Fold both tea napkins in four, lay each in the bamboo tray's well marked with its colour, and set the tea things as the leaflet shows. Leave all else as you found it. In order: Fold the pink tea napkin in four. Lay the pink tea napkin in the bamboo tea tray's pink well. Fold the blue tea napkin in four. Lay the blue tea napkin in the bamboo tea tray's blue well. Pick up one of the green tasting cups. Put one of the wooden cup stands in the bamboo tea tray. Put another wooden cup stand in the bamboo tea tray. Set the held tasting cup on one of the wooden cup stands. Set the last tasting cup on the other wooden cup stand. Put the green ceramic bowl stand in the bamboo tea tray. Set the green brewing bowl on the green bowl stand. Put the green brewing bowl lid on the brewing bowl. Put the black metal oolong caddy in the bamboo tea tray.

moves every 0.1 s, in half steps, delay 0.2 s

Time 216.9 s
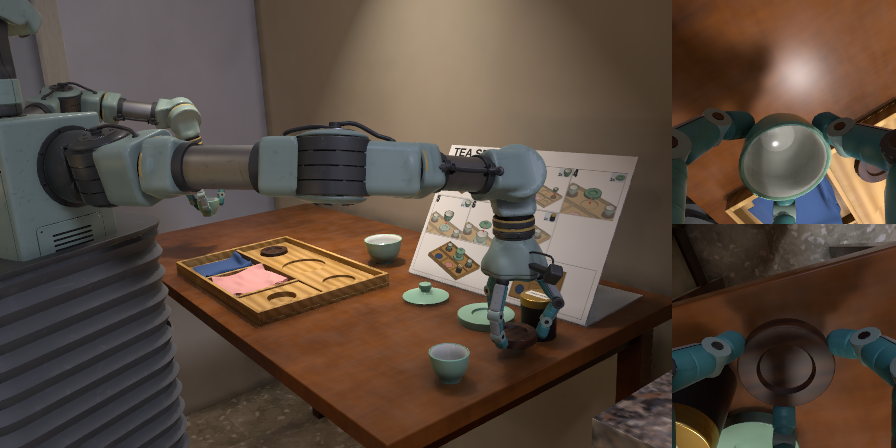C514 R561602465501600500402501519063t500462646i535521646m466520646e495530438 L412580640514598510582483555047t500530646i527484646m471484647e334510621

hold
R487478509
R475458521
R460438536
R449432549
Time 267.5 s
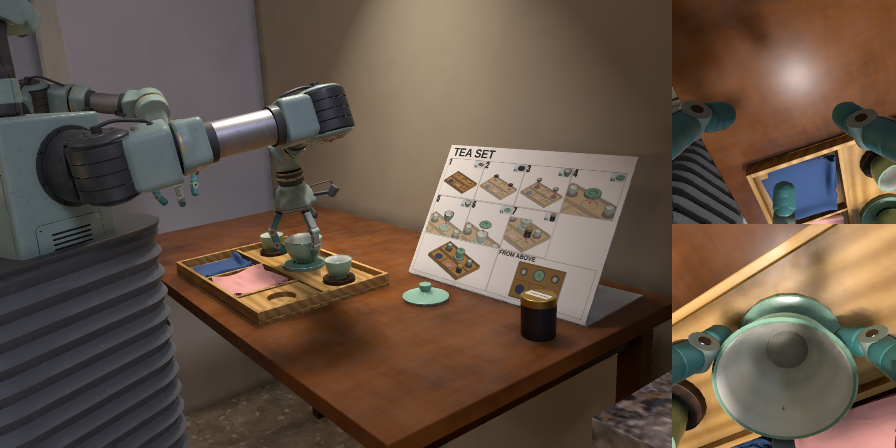C514 R475597586509599509456512411075t500453646i539523646m461522646e492519516 L395573634515598510565483574075t500545646i539477646m461477646e317505620

hold
R498500496
R496500496t499505500m513495498
R496502496
R496502496
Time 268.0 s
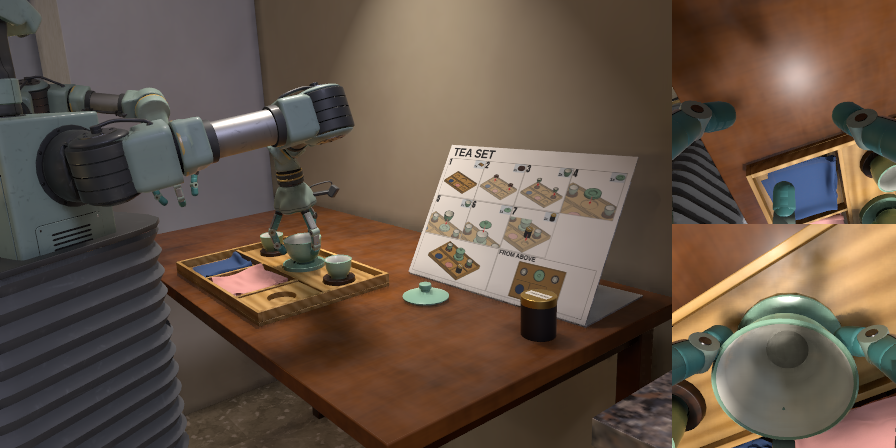C514 R474597586509599509456512411075t500454646i539523646m461522646e492519516 L395573634515598510565483574075t500545646i539477646m461477646e317505620

R496504496
hold
hold
hold
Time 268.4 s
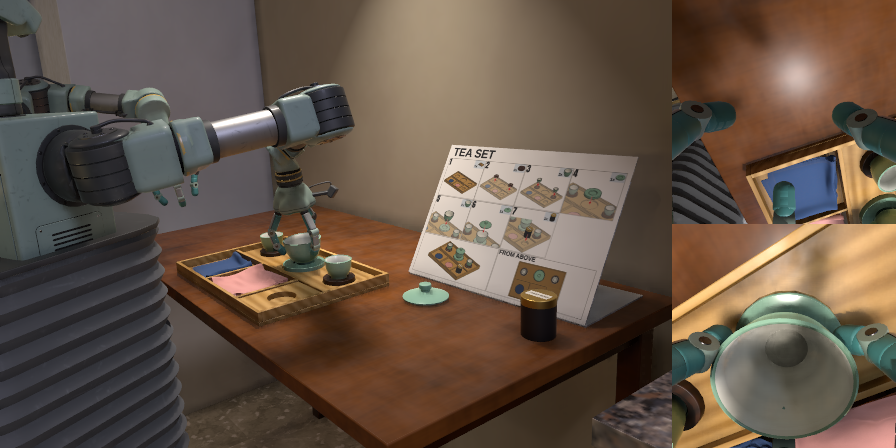C514 R474597585509599509456512411075t500453646i540522646m462522646e492519516 L395573634514598510565483574075t500545646i539477646m461477646e317505620

Rt500504499i492497499m510496498
Rt500501500i497499500m503499500
Rt500499500i501500500m499500500
Rt500498500i502501500m498501500
Rt500497500i503502500m497502500
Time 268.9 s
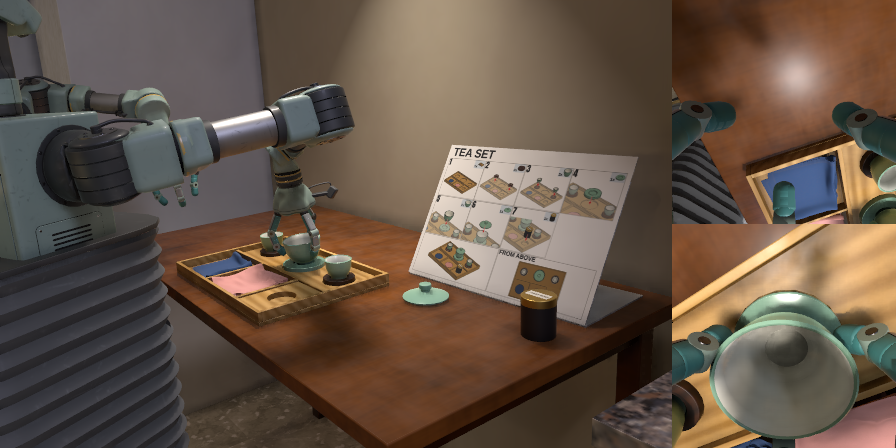C514 R474598585509599509457512411076t500453646i540522646m462522647e493519516 L395573634514598510565483574075t500545646i539477646m461477646e317505620

Rt500495500i504502500m497502500
Rt500489500i510506500m488507500
Rt500489500i510507500m488507500
hold
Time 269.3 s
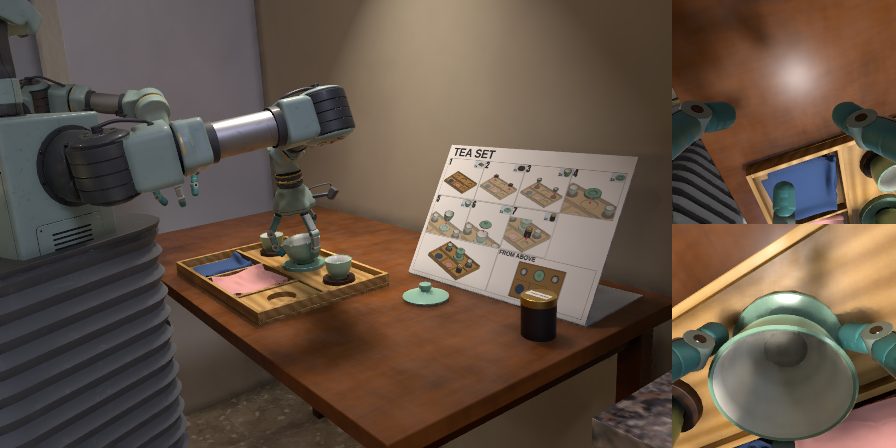C514 R474598585508599509456512411084t500448646i544524646m458524647e493519516 L395573634514598510565483574075t500545646i539477646m461477646e317505620

Rt500497500
hold
R498496498t500509500i495497500m504498500
R496494498t500508500i495497500
R494494500
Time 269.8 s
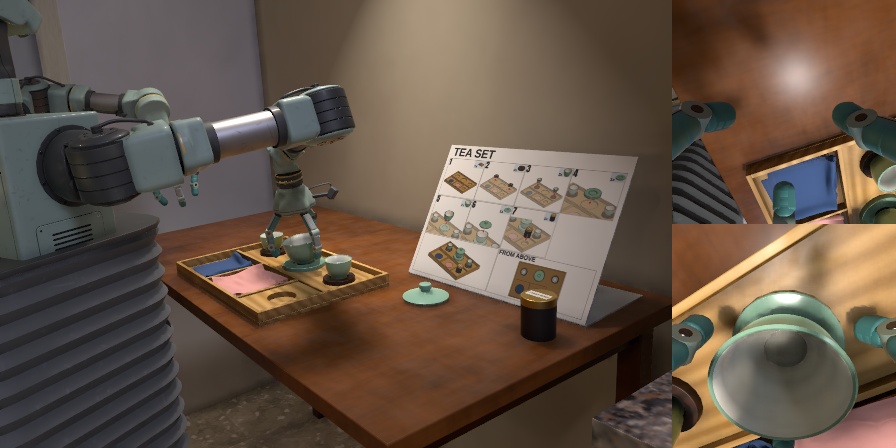C514 R474598585508599509456512411106t500439646i553530646m447530647e493519516 L395573634514598510565483574075t500545646i539477646m461477646e317505620

R494494500t500501500i495497500m504498500
Rt500499500i495497500m504498500
Rt500500501i495497500m504498500
Rt500502500i495497500m504498500
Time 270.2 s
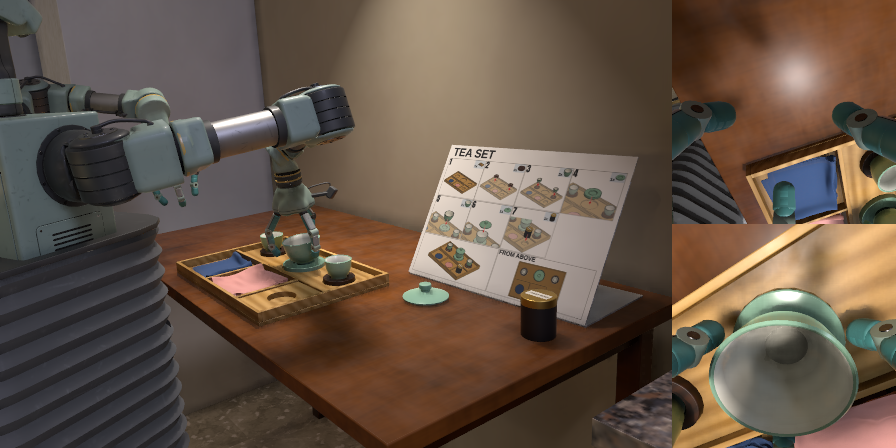C514 R473597585508599509456512411093t500447646i547527646m451528647e492519516 L395573634514598510565483574075t500545646i539477646m461477646e317505620

Rt500504500i496497500m504497500
Ri496497500m504497500
Rt500505500i496498500m504497500
Rt500505500i500501500m504498500
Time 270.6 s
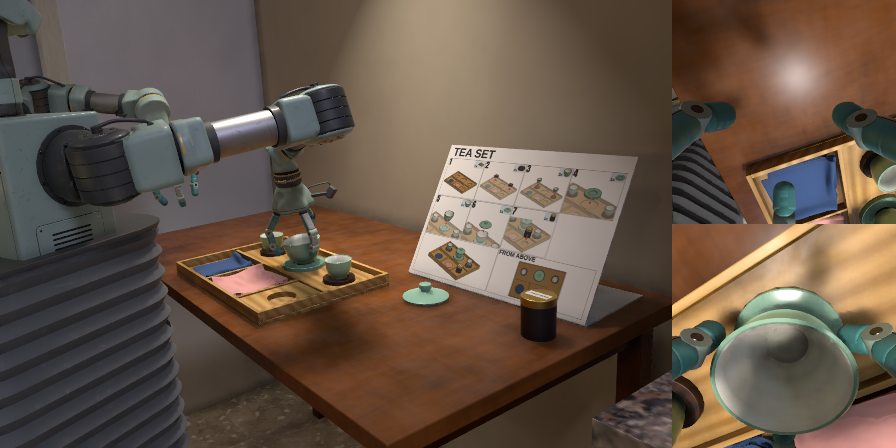C514 R473597585508599509456512411085t500448647i542524646m456525647e492519516 L395573634514598510565483574075t500545646i539477646m461477646e317505620

Rt500501500i501501500m505498500
Rt500499500m505498500
Rt500503500i496498500m503498500
Rt500507499i491495499m505496499
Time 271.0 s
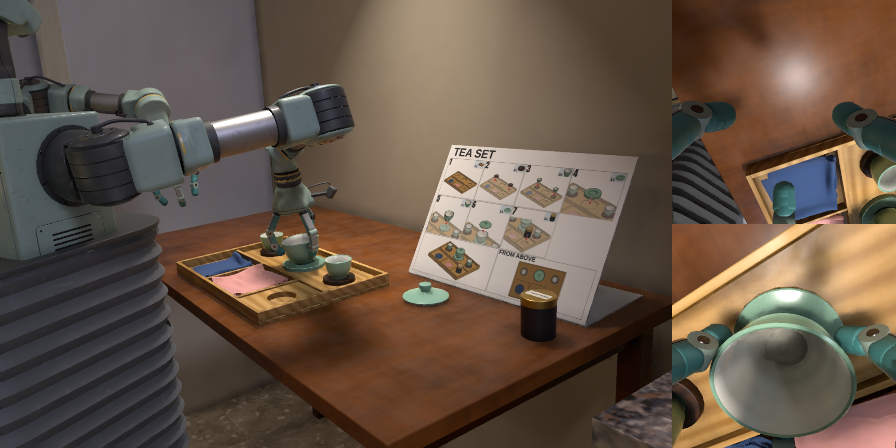C514 R473597585508599509456512411078t500452647i541524646m460523647e492519516 L395573634514598510565483574075t500545646i539477646m461477646e317505620

Rt500511498i487492498m509494498
Rt500510499
Ri489493498m509494498
R498496498t500508499
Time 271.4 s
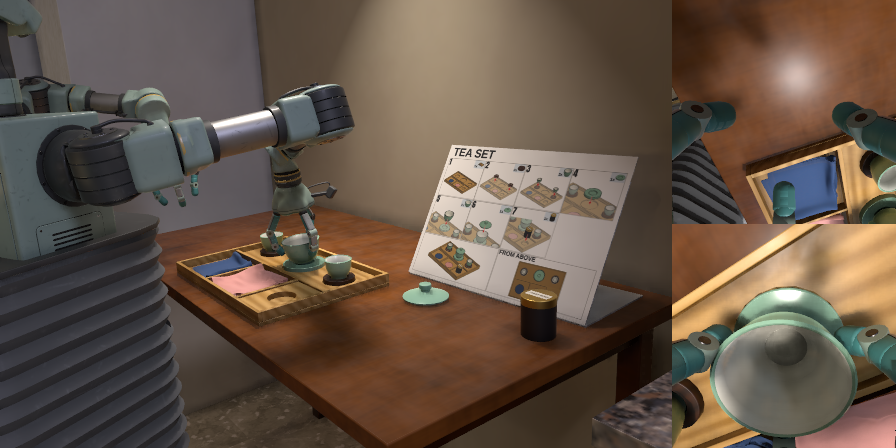C514 R473597585508599509456512411075t500453646i539523647m462522647e492519516 L395573634514598510565483574075t500545646i539477646m461477646e317505620

hold
Ri490492498
R498496496
R498494496
R498494496498500502500
R500494496498500504500
R502496498496500506500
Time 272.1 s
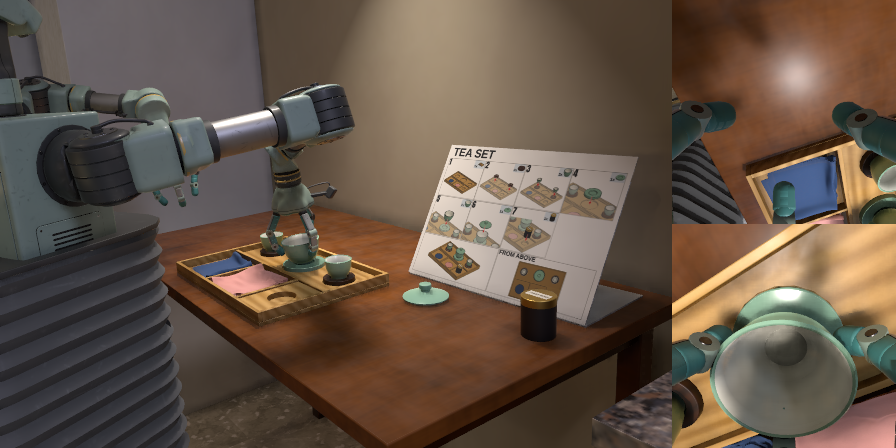C514 R473597585508599509456512411075t500453646i539523647m462522646e492519516 L395573634514598510565483574075t500545646i539477646m461477646e317505620

R502498500496500508500
R504500500495500510500
R502500500495500510500m509493498
R502502500
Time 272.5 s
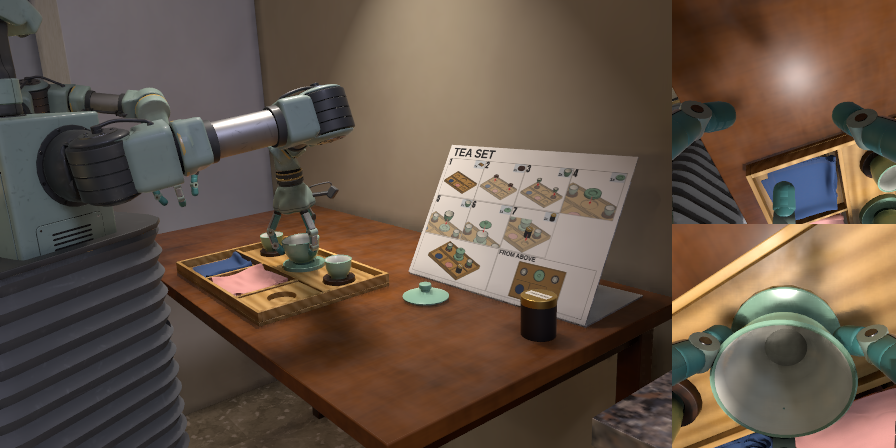C514 R473597585506600507456509411075t500453646i539523647m462522646e492519516 L395573634514598510565483574075t500545646i539477646m461477646e317505620

hold
hold
R498498498
hold
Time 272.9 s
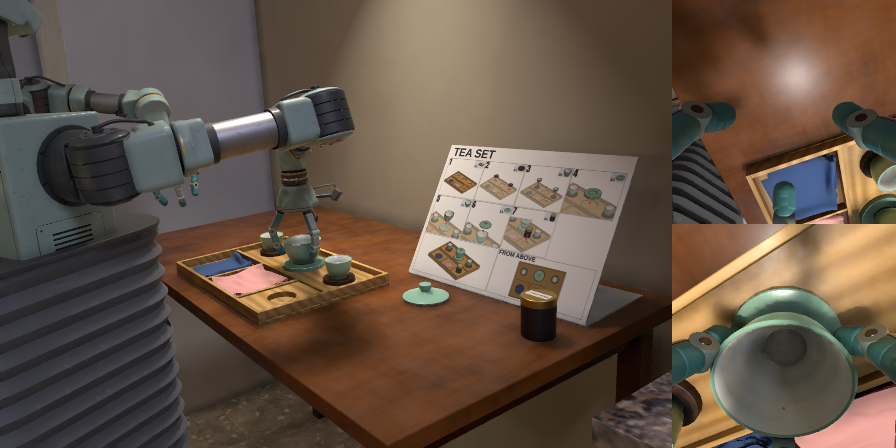C514 R474598585501600505456505410075t500453646i539523646m462522646e492520517 L395573634514598510565483574075t500545646i539477646m461477646e317505620

hold
Rt500505499i494496499m505496499
Rt500501500i499500500m501500500
Rt500499500i501501500m499501500
Rt500498500i502501500m498501500
Rt500496500i503502500m497502500
Rt500493500i506504500m492504500
Rt500488500i511506500m487507500
Rt500491500
hold
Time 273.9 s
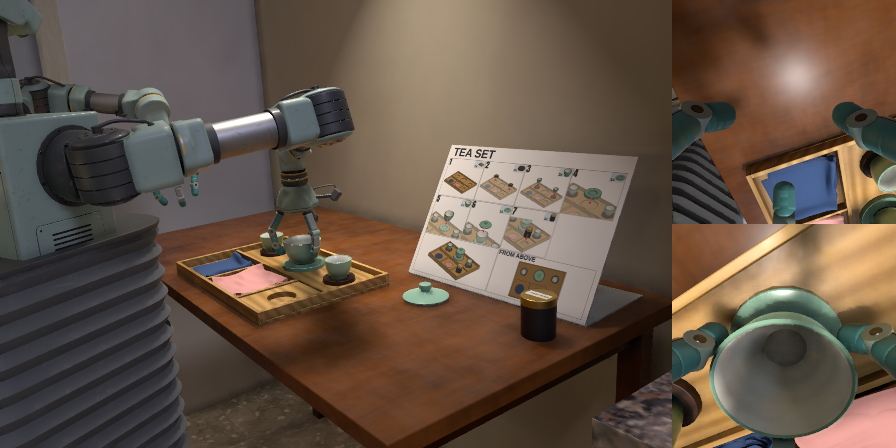C514 R474598585501600505456505410084t500448646i543525647m458524646e492520517 L395573634514598510565483574075t500545646i539477646m461477646e317505620

hold
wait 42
R500486498
R500474498
R498456498
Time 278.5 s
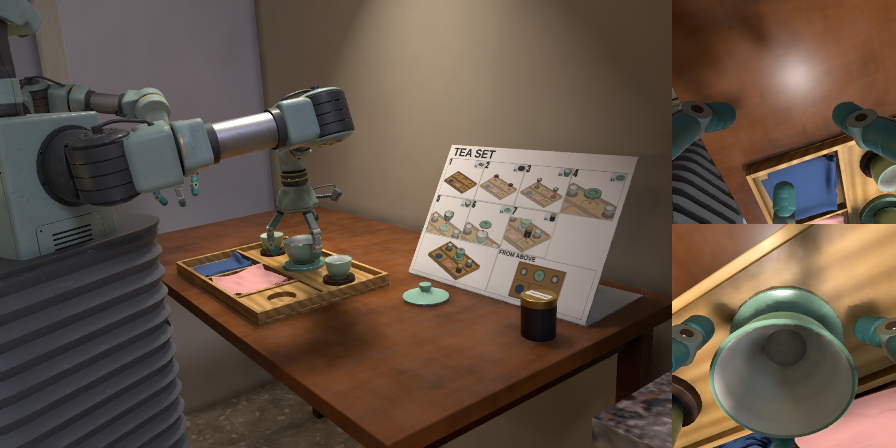C514 R474598585501600505456505410105t500440646i552530647m447530646e492520517 L395573634514598510565483574075t500545646i539477646m461477646e317505620

R498448498
R500444496
R504450492
R504464492
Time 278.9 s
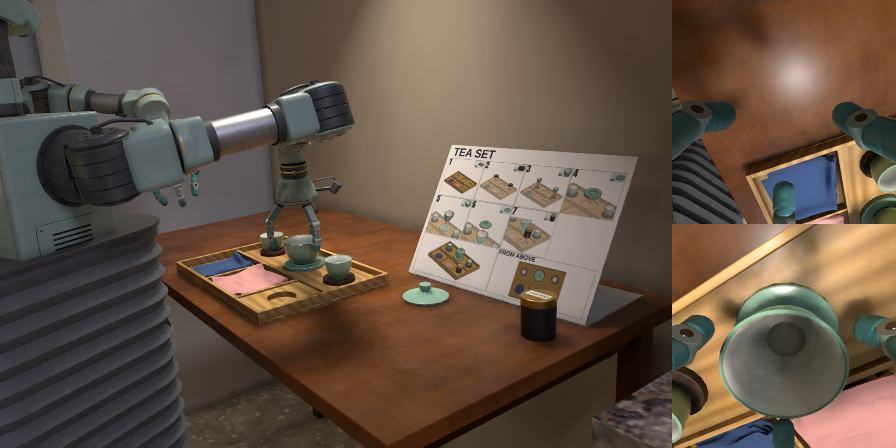C514 R474592585501600505456505410105t500440646i552530647m447530646e492517516 L395573634514598510565483574075t500545646i539477646m461477646e317505620

hold
hold
hold
hold
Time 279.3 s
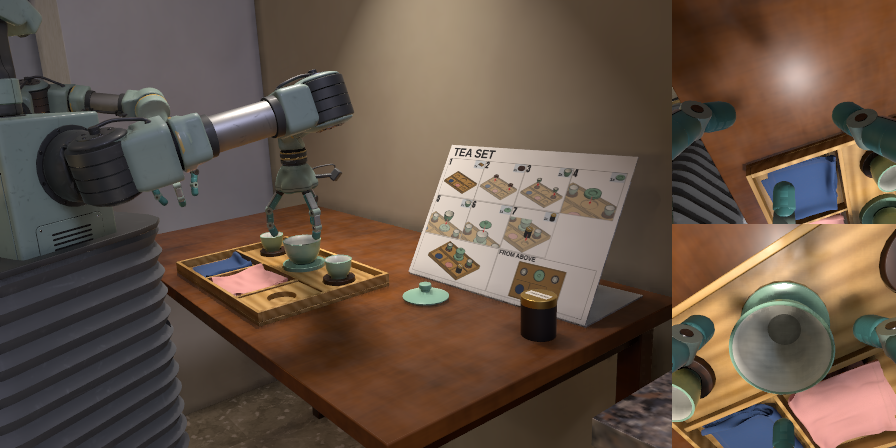C514 R475586585501600505456505410105t500440646i552530647m447530646e492514515 L395573634514598510565483574075t500545646i539477646m461477646e317505620

R513492485498502500500t500512500i493496500m508496500
R532488470t500516500i489494500m511494500
R555482447496504502500t500513500m511494500
R570480434494504502500t500505500i490494500m511494500
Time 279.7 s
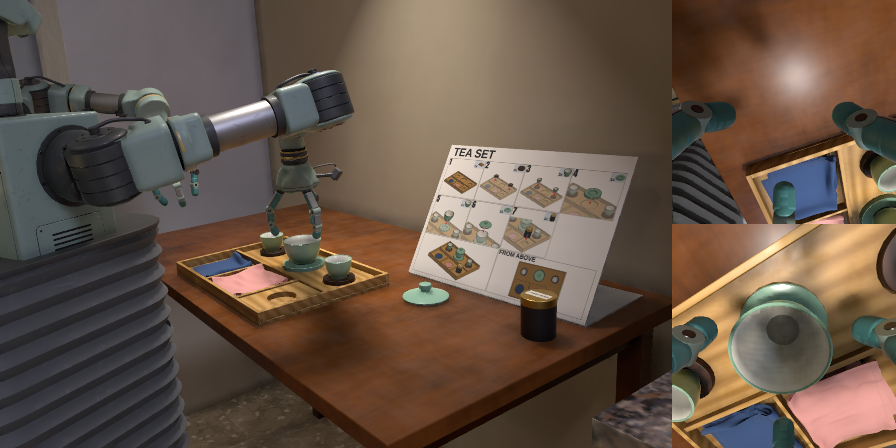C514 R476586584501600504455504411096t500445647i549528647m450528646e492513514 L395573634514598510565483574075t500545646i539477646m461477646e317505620

R581482425494506502500i490494500m511494500
R583488423494506502500t500508500i490494500m510494500
R583496419496508502500t500511500i490494500m510494500
R583498419498508500500t500512500i491495500m509495500
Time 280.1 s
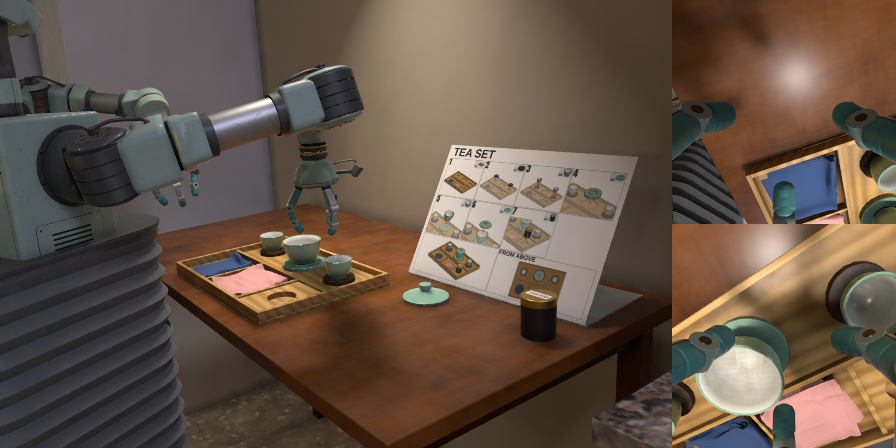C514 R487583573500600502453502412071t500454647i537521647m464521646e496512505 L395573634514598510565483574075t500545646i539477646m461477646e317505620

R585502419500508500500i495497500m504498500
R585504417500508498500t500505500i496498500m503498500
R583506417500508500500t500503499i496498499m503498499
R581506419498508498500t500509497i489494496m512493496
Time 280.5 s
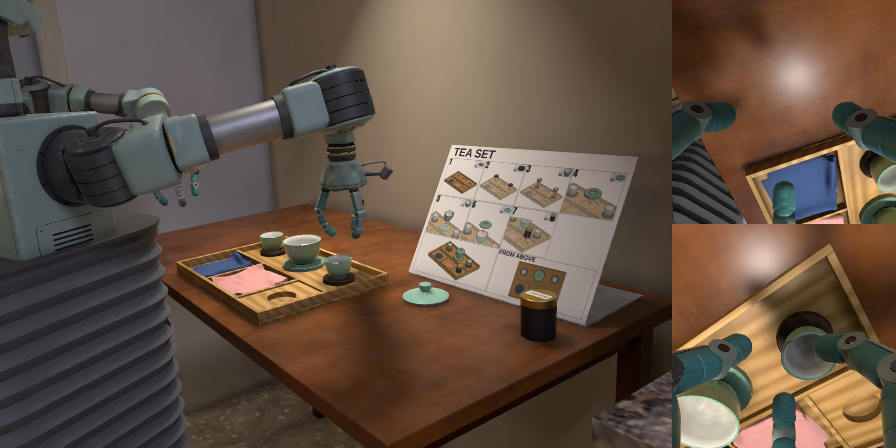C514 R502583560500600501449500414049t500467647i528516647m472516646e500512491 L395573634514598510565483574075t500545646i539477646m461477646e317505620

R581508421498508500500t500503499i496498499m503498499
R581510423500508500500t500507498i492495497m508496497
R581516423500506500500t500497502i505503502m495503502
R579522425500506498500m495503502
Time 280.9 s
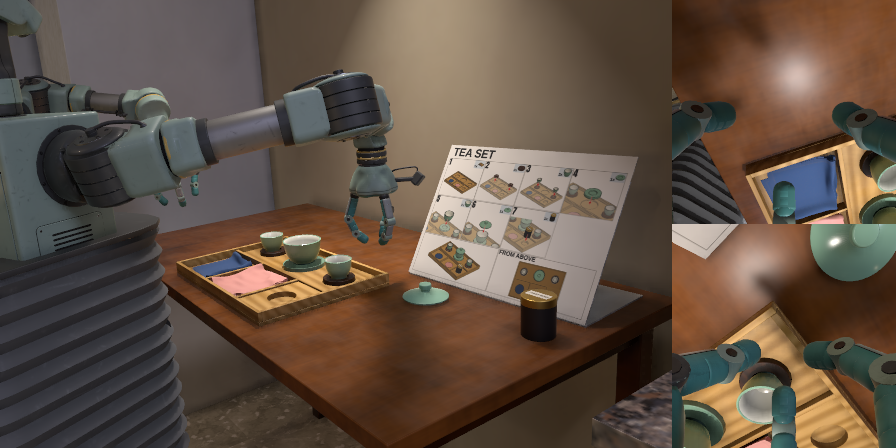C514 R516585547500600500445500416034t500473645i521512645m479512644e502515479 L395573634514598510565483574075t500545646i539477646m461477646e317505620

R570528432498506498500
R560530441
R545528455500504500500e501512490
R532522466
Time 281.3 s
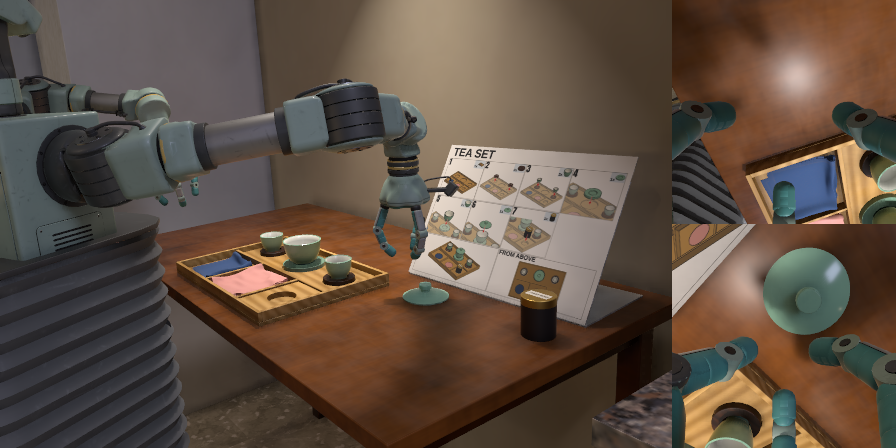C514 R530589534500600500442500419042t500471647i525514646m475515646e502518470 L395573634514598510565483574075t500545646i539477646m461477646e317505620

R517512481
R507502490
hold
hold
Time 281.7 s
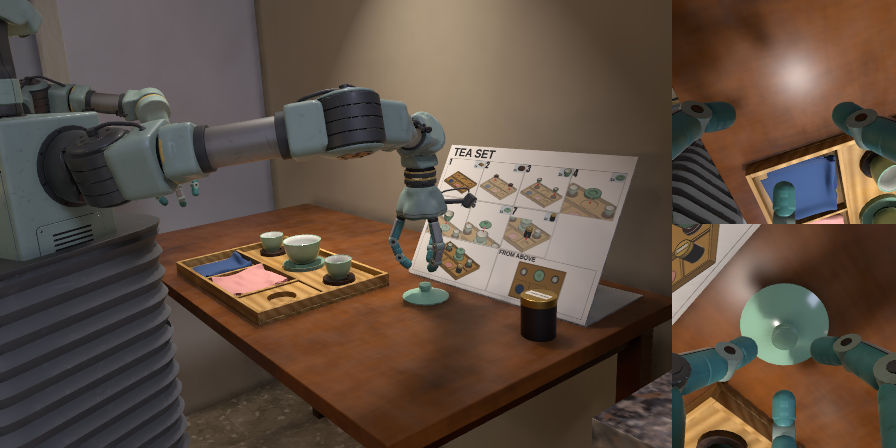C514 R536593529500600500441500419043t500471647i525515646m475515646e502520468 L395573634514598510565483574075t500545646i539477646m461477646e317505620

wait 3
R496496500
R496496502
hold
hold
R496496500
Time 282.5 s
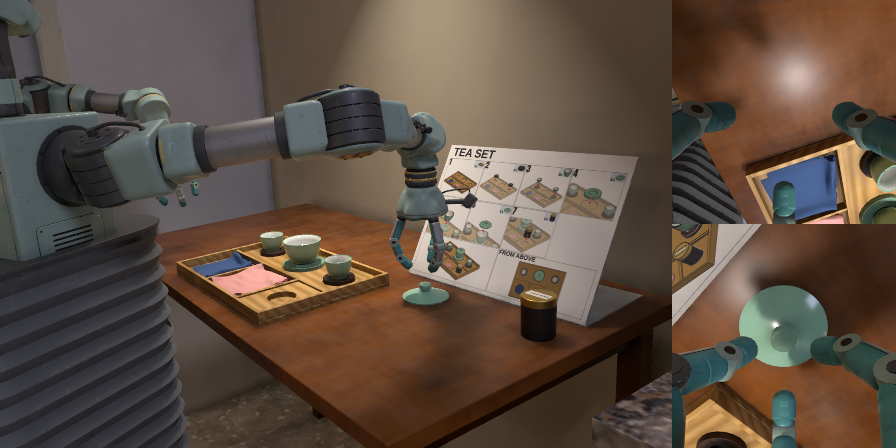C514 R536593529500600500441500419043t500471647i525515646m475515646e502520468 L395573634514598510565483574075t500545646i539477646m461477646e317505620

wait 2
R496508498
R496522498
R496536498
R498540500
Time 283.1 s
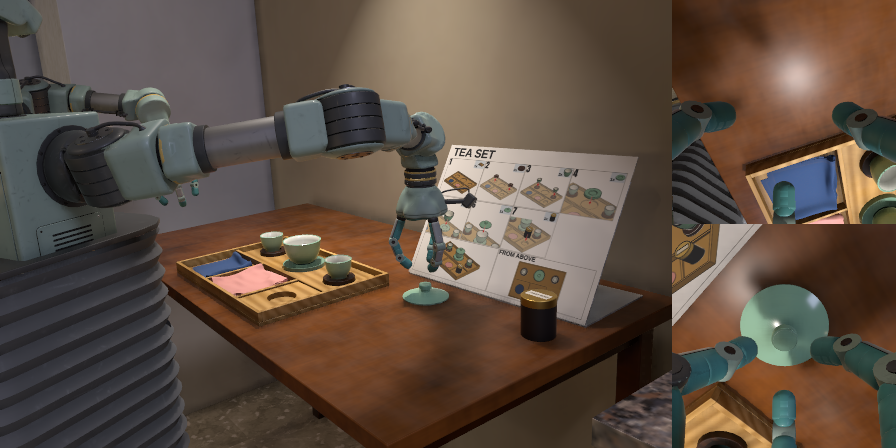C514 R536593529500600500441500419043t500471647i525515646m475515646e502520468 L395573634514598510565483574075t500545646i539477646m461477646e317505620

R498538500
R498532500
R496524498
R496516500
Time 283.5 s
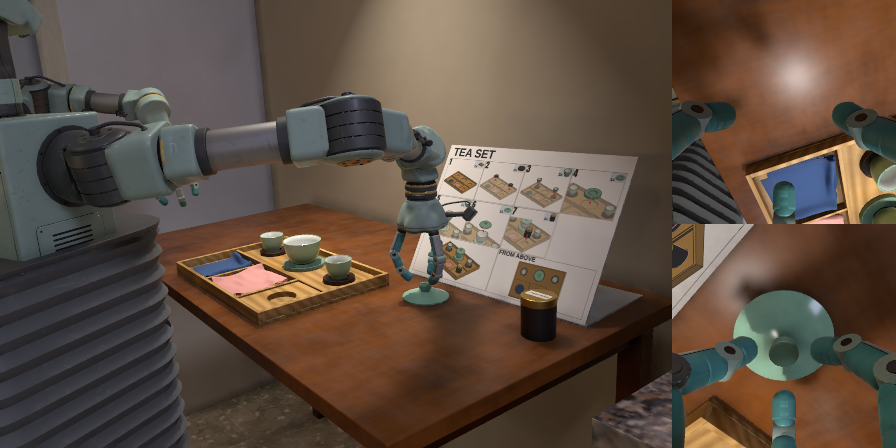C514 R536600529500600500441500419043t500471647i525515646m475515646e503523469 L395573634514598510565483574075t500545646i539477646m461477646e317505620

R496508500
R496504500
hold
hold
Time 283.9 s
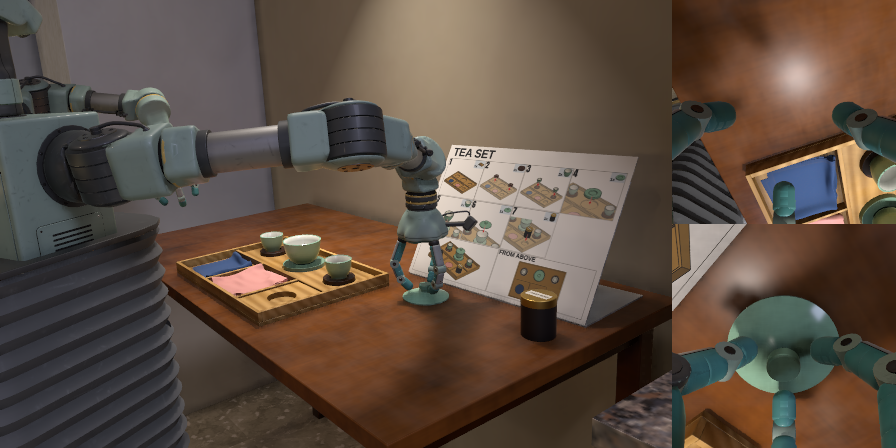C514 R536604529500600500441500419043t500471647i525515646m475515646e503525469 L395573634514598510565483574075t500545646i539477646m461477646e317505620

hold
Rt500504500i497498500m503498500
Rt500505500i496498500m504498500
Rt500505500
Rt500505500i496498500m504498500
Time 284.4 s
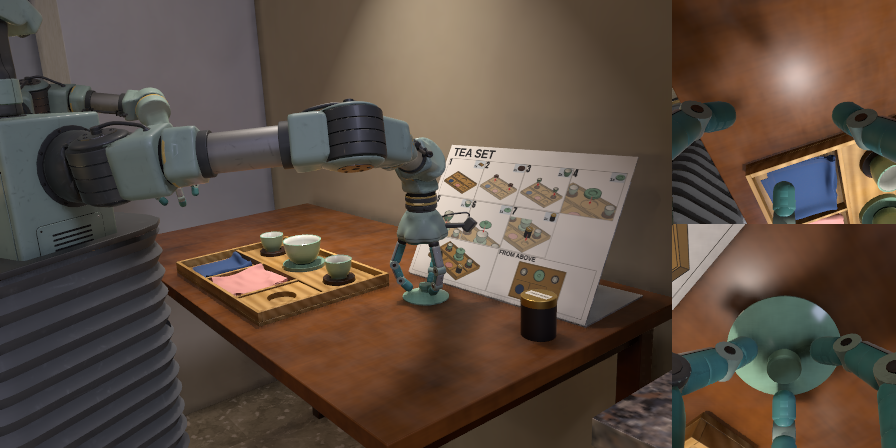C514 R535605529500600500441500419042t500471647i525515646m475515646e503525469 L395573634514598510565483574075t500545646i539477646m461477646e317505620

Rt500505500i496498500m504498500
Rt500505500i496498500m504498500
Rt500505500i496498500m504498500
Rt500505500i496498500m504498500
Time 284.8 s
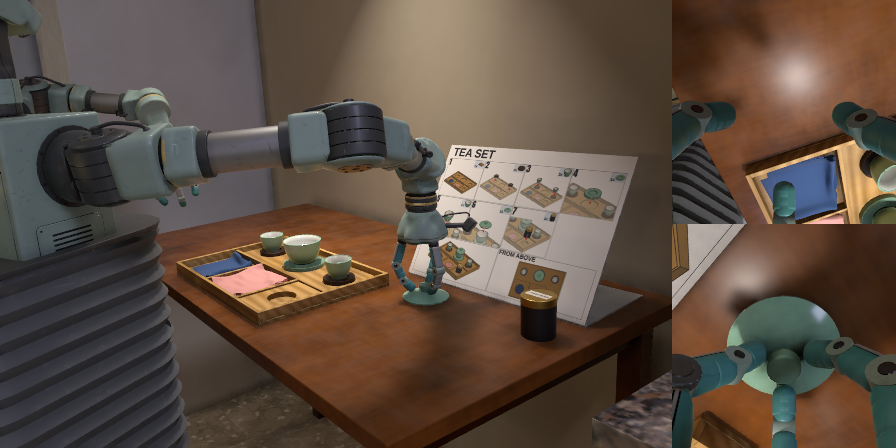C514 R535605529500600500441500419030t500478647i520512646m480512646e503525469 L395573634514598510565483574075t500545646i539477646m461477646e317505620

Rt500505500i496497500m504497500
Rt500500499i501500500m504497500
Rt500499499i501500500m504497500
Rt500504498i496497498m503498498
